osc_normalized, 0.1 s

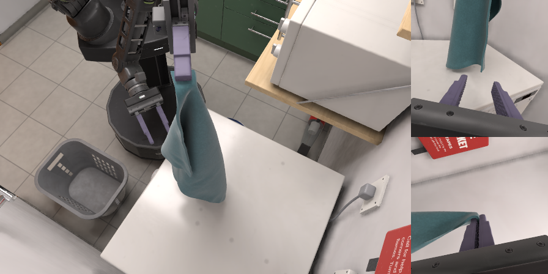R 748 51 1441, 98 -19 4, -4 0 100, 3. L 585 -10 956, 93 20 -31, 20 -98 -4, 50. Camera 1028 4 1810, -42 13 -90, 27 96 1

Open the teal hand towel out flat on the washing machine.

[0.003, 0.001, -0.010, -0.007, 0.001, -0.011, 1.00, -0.005, 0.003, -0.006, 0.000, 0.000, 0.000, 0.09]
